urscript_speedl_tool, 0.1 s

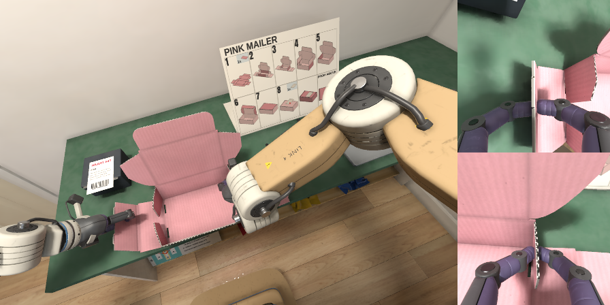R -32 558 284, -23 72 66, 95 2 32, 0, tips 0 -4 145, 0 8 146. L -323 562 171, 30 85 45, 85 -45 28, 0, tips 0 10 130, 0 -5 127. Base. Camera 610, -6 83 56, 100 7 0

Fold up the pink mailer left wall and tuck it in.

speedl(in_tool([0.001, 0.004, 0.010, -0.09, 0.12, 0.02]), a=5) # right
rq_move(255) # right
set_thumb([0.000, 0.000, 0.000]) # right
set_index([0.000, 0.000, 0.000]) # right
speedl(in_tool([0.000, 0.005, 0.001, 0.00, 0.00, 0.00]), a=5) # left
rq_move(255) # left
set_thumb([0.000, 0.000, 0.000]) # left
set_index([0.000, 0.000, 0.000]) # left
set_base([0.000, 0.000, 0.00])
